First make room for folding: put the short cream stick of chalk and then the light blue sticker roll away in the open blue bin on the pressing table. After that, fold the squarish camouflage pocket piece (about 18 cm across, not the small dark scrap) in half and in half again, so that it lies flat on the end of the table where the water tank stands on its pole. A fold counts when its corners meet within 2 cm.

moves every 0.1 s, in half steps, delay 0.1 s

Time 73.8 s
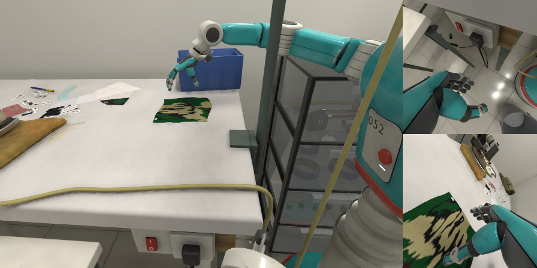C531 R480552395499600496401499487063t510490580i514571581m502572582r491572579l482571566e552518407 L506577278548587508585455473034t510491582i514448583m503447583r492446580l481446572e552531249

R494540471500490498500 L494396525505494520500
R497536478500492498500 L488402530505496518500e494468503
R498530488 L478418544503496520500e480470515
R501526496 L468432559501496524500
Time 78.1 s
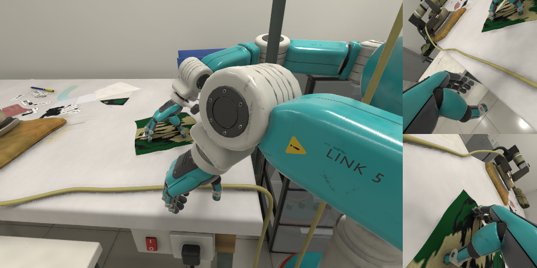C531 R472565353500600496401499483063t510490580i514571581m503572582r491572579l482571566e538524383 L493551298520597513596483476034t510491582i514448583m503447583r492446580l481446572e545522255

R503502479
R504502487
hold
hold
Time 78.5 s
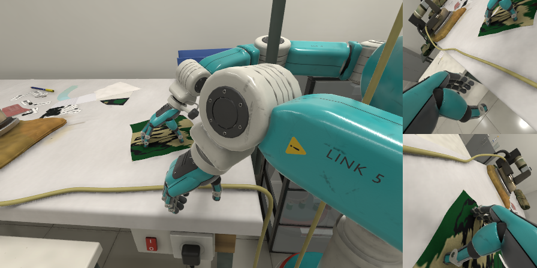C531 R472565350500600496401499483063t510490580i514571581m503572582r491572579l482571566e537524380 L493551298520597513596483476034t510491582i514448583m503447583r492446580l481446572e545522255

hold
R506502499500500500500
R506504499499500504500
R508504499497498507500
R508504501
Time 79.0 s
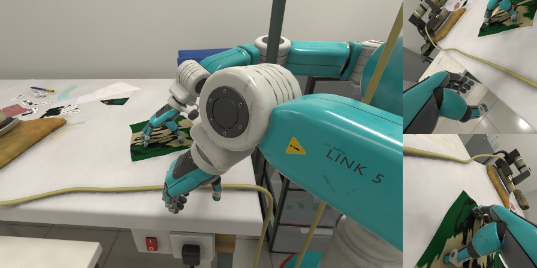C531 R472565350498600495401497483063t510490580i514571581m503572582r491572579l482571566e537524382 L493551298520597513596483476034t510491582i514448583m503447583r492446580l481446572e545522255

R506504501498502500500m500501500
R506506501498506500500t501499500m499501499
R506504501498510500500
R506504499496514501500t502498500
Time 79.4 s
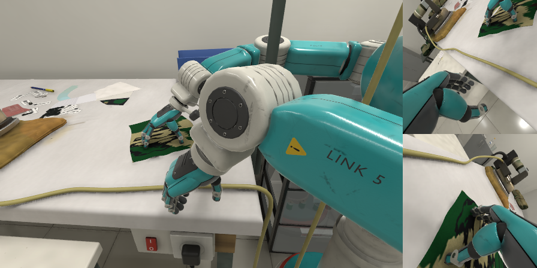C531 R472565350497600494401496486063t508491580i514571581m503572582r491572579l482571566e537524382 L493551298520597513596483476034t510491582i514448583m503447583r492446580l481446572e545522255

R508504499496518503500t503498500
R510504499496522503500t505497500
R510506497494524503500t507496499
R508504497494524503500t508496499
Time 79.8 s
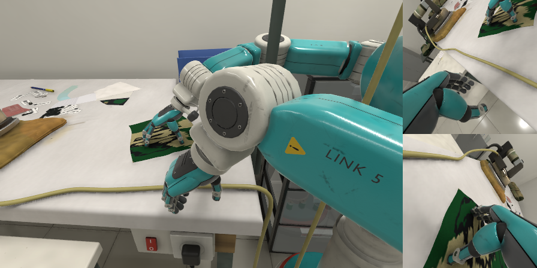C531 R473565350496600491400496502063t505490580i514571581m503572581r491572579l482571566e538523382 L493551298520597513596483476034t510491582i514448583m503447583r492446580l481446572e545522255

R508504497496520503500t509497499
R508504497496518503500t508499500
R506504497496514501500t507501501
R504502497498508500500t507503501
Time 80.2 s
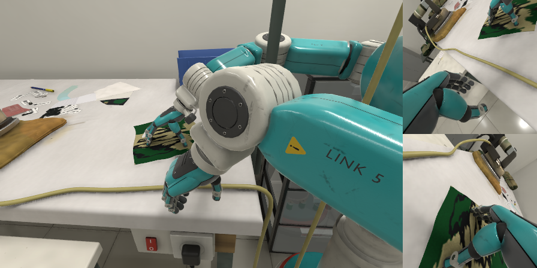C531 R473565349494599490401496514063t509486579i514571581m503572581r491572579l482571566e537523382 L493551298520597513596483476034t510491582i514448583m503447583r492446580l481446572e545522255

R504502499500504502500
R504502501500502502500t504504501
Rt502504502m499500501
Rt501505502
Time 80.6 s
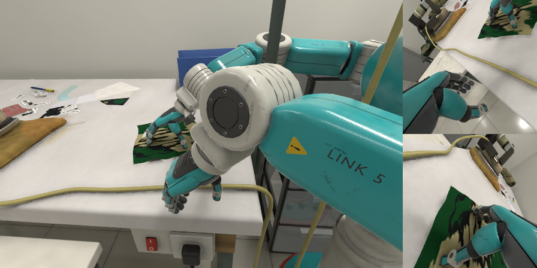C531 R473565349494599489401496516063t513487579i514571581m503573581r491572579l482571566e537523382 L493551298520597513596483476034t510491582i514448583m503447583r492446580l481446572e545522255

Rt500505502
R503496504t500505501 L499498510500498502500
R501482510t499506501 L493498523501496504500
R500468526500496500500 L487496536501494506500
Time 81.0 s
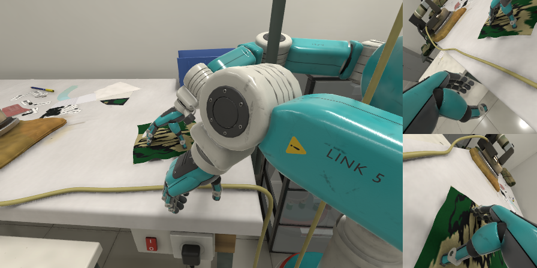C531 R473563350494599489401496517063t513492581i514571581m502573582r491572579l482571566e538522382 L492551300519597514596484478034t510491582i514448583m503447583r492446580l481446572e544521257

R499464547502484500500t497499500 L486494542501492508500
R497470561504478497500 L481492551501490508500
R494476568504476497500t498497500 L475494564499486508500
R494484568504478497500 L472496573499482510500e465490564
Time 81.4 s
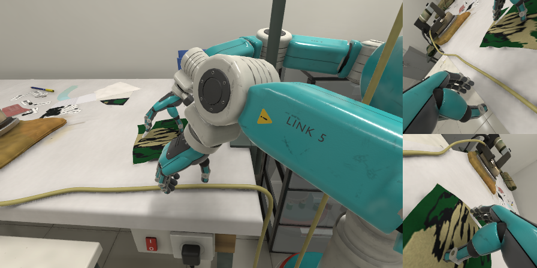C531 R471557362497600491400497503063t510490581i514571581m502573582r491572579l482571566e540521388 L487550311513598515598490485034t510491582i514448583m503447583r492446580l481446572e538520264

R495494565504482497500 L472500575501480510500e467492567
R495500561504482499500 L476504572503482510500e470494571
R494502559504482499500 L480510570503486508500e474504569
R498502545504488499500 L483514565501486506500e480508570
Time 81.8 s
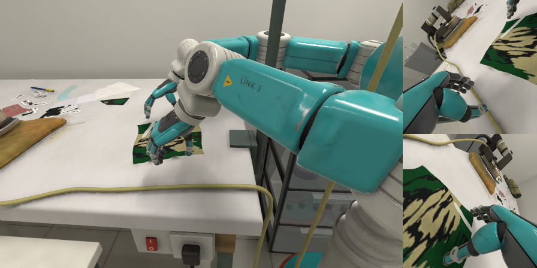C531 R469556374499600493400498491063t510490580i514571581m502573582r491572579l482571566e540523390 L481551325505598517600495497034t510491582i514448583m503447583r492446580l481446572e532519278

R503500520504494499500 L487518563501486506500
R507498503 L489520560501486506500
L489520560503486506500
L490514546503490504500
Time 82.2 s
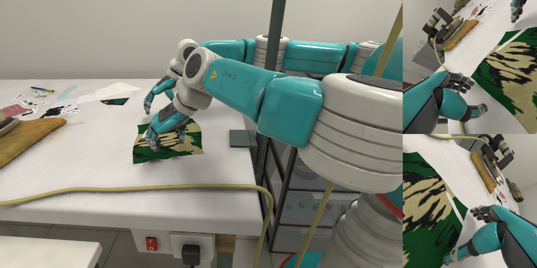C531 R468557378500600494401499486063t510490580i514571581m502573582r491572579l482571566e540524389 L477555339500598518600499507034t510491582i514448583m503447583r492446580l481446572e530521293

L499508520500496502500
hold
hold
hold
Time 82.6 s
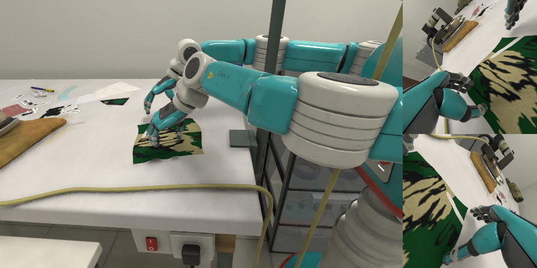C531 R468557378500600495401499486063t510490580i514571581m502573582r491572579l482571566e540524389 L476557344498598518599500510034t510491582i514448583m503447583r492446580l481446572e530522296

L504498497
hold
R512498496
hold
R510498497
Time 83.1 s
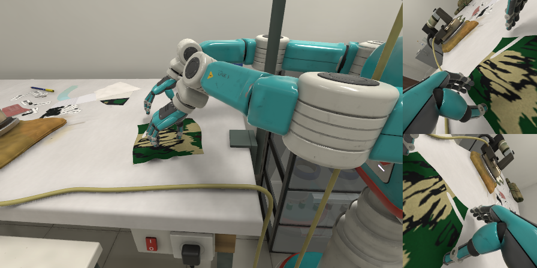C531 R469557378500600494401499486063t510490580i514571581m502573582r491572579l482571566e540524390 L476556344498598518599501510034t510491582i514448583m503447583r492446580l481446572e530522296

hold
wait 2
Lt500502500i500498500m500503499r500501500
Lt500506501i499492501m500513493r500508498l501503500
Lt500512500i497487500m501522480r501521487l503517496
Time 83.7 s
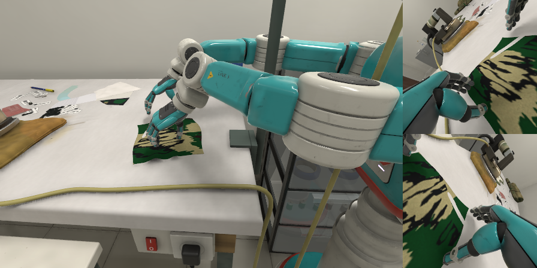C531 R469557378500600495401499486063t510490580i514571581m502573582r491572579l482571566e540524390 L476556344498598518599501510035t510492582i514446583m503449582r492447580l481446572e530522296

Lt500514499i496486499m501520474r502526471l505528483
R508500497 Lt500511498m501511475r501518468l503523473
Lm501504487r501506477l502512474
Ll500502484
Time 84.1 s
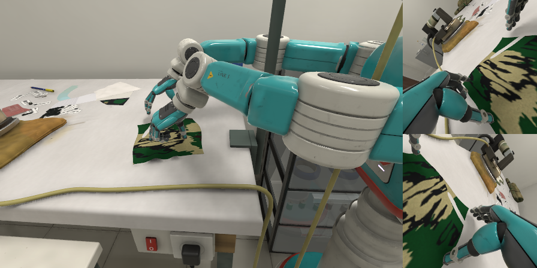C531 R469557378500600495401499486063t510490580i514571581m502573582r491572579l482571566e540524390 L476556344498598518599501510045t510506582i510431582m504471553r493474550l486474551e530522296

Lt500501500m500500497
Lr500500499
Rm500496500 Ll500499498
Rt500501500i498499500m500482498r500488501l500496502
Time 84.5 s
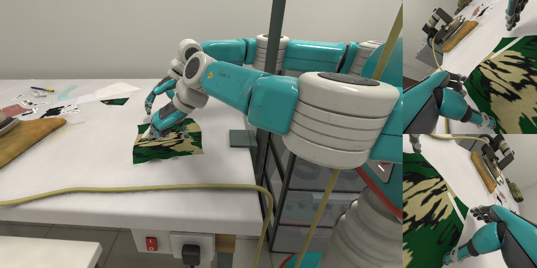C531 R469557378500600495401499486063t510490580i514571581m502573582r491572579l482571566e540524390 L476556344498598518599501510047t510508581i510431582m504471549r494474544l486475540e530522296

Ri497499501m501465486r500468494l501479505
Rt500502501i497498501m502462473r502457475l504459493
Rm502476470r502468465l504460475
Rm501490480r502486471l503477469
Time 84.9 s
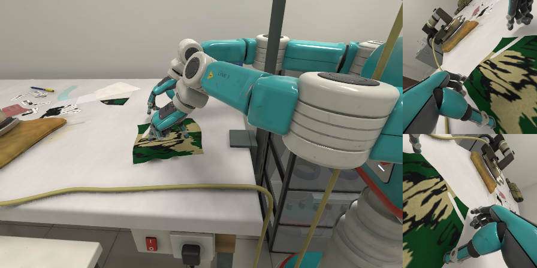C531 R469557378500600495401499486051t510491581i511570581m503533563r492533565l484539567e540524390 L476556344498598518599501510047t510508581i510431582m504471549r494474544l486474539e530522296

hold
Rl501500494
Rt500506501i500496501m500500499l500500498 Lt500495501i500504501
R506500497t500514501i500488501 L503502495t500486501i500512501
